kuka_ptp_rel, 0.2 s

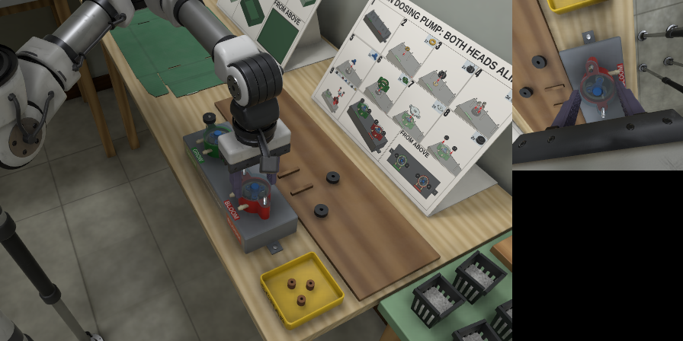R joints -40 104 85 125 76 86 5, 593 -159 99, 0 0 -100, -100 0 0, 58. Torso joints 630. Base. Camera 350 -630 706, 32 60 -73, 89 -46 0

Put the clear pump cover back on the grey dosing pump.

PTP_REL {A1 -0.12, A2 0.01, A3 -0.05, A4 0.19, A5 -0.03, A6 -0.02, A7 -0.08}
GRIP(72.4)
